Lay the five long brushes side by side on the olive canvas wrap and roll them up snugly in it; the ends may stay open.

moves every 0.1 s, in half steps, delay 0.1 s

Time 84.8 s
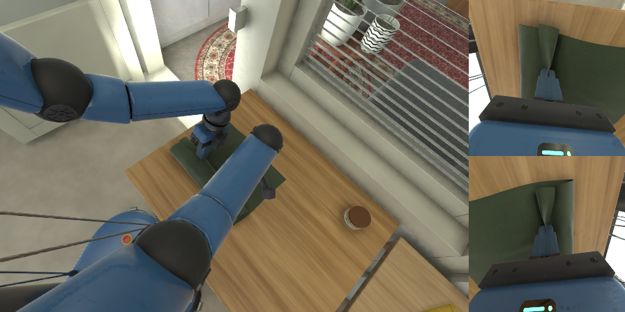C563 R512666304473594479427466440002e486584256 L490664333474594478572534560002e436583318

hold
R501540498
hold
hold
R502540501505500493507 L501542503507500492507
R506542502510500485516 L503544503514500486516
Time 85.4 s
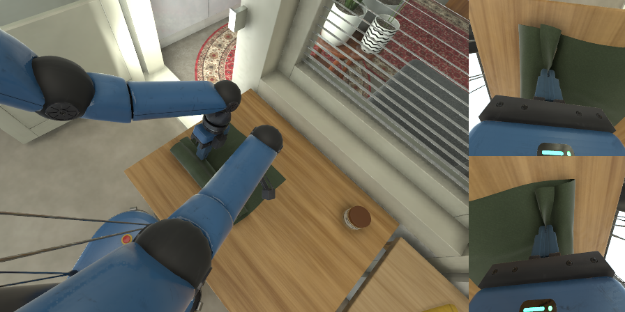C563 R512667304474594479427467440002e486584256 L490665333475594478572533560002e437583319

R506542502514500480500 L503544503516500481500
R507540505517500479528 L506542507517500479528
R508538507519500479500 L508542507519500479500
R509538510517500479516 L510542508519500479516
R509540510517500479500 L510540508516500481500
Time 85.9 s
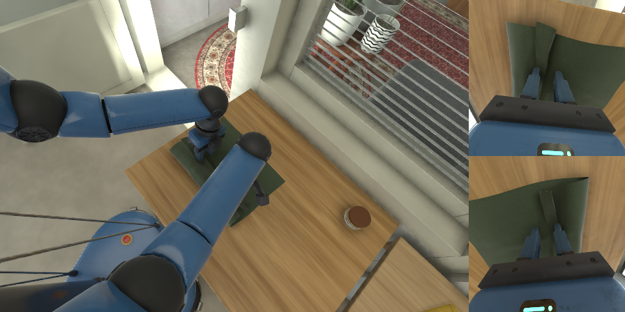C563 R514667306492599494423490437037e478591246 L492665335492600494576510564037e425590313

R510538508515500482506 L508540507515502482506
R509538506512500485500 L507542505513502484500
R504538506509500488500 L503542503510500487500
R503538503505500493500 L503542503
hold
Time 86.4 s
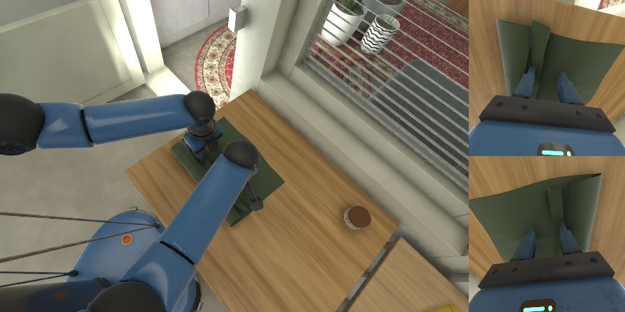C563 R516666307506600505423508437045e472594239 L494664336507600505577492564045e416593309

hold
hold
hold
hold
hold
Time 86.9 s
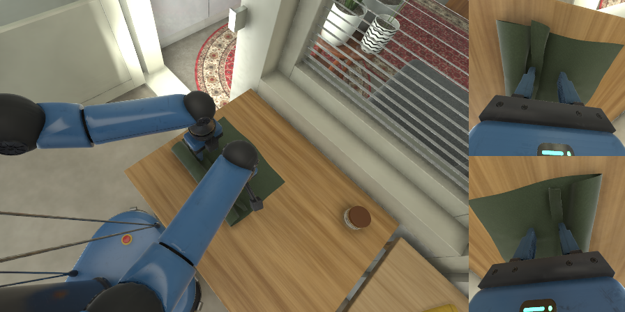C563 R516666307506600506423508437045e472594238 L494664336507600505577492564045e416594309

hold
hold
hold
hold
hold
hold
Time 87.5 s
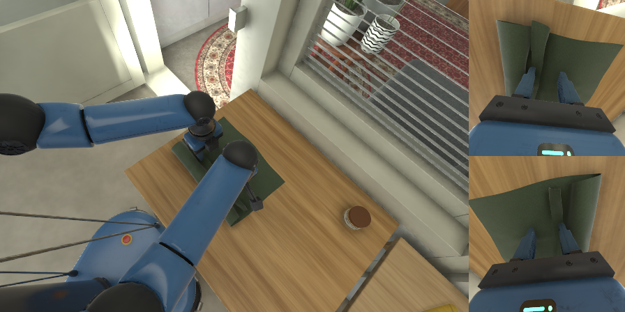C563 R516666307506600506423508437045e472594238 L494664336507600505577492564045e416594309

hold
hold
hold
hold
L501538498500500500506
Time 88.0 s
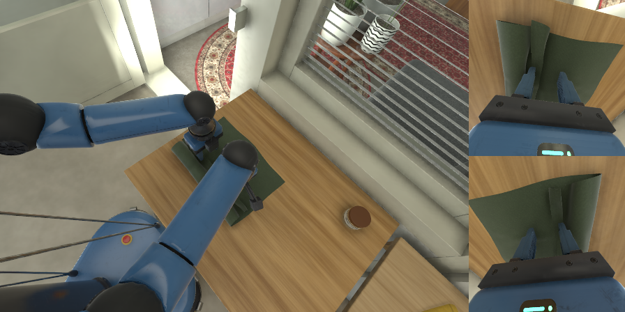C563 R516666307506600506423508437045e472594238 L494664336507600505577492564045e416594309

L501530498
L501520496498500499500
L500516494496500500513
L497520490496500500500
L494526487496500500508
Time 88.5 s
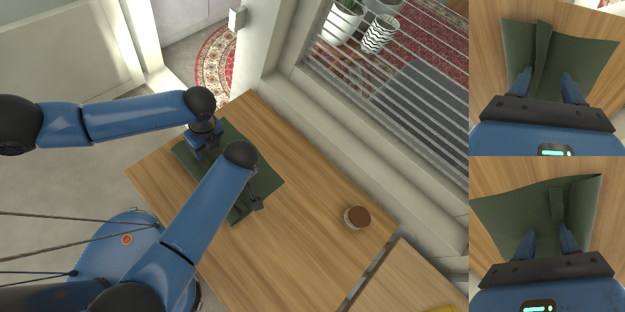C563 R516666307506600506423508437045e472594238 L494660335507600503577493564058e415594308

L490530481496500500500
L487530478496500500505
L486532475496500500500
L484536474
L486540475497500501500
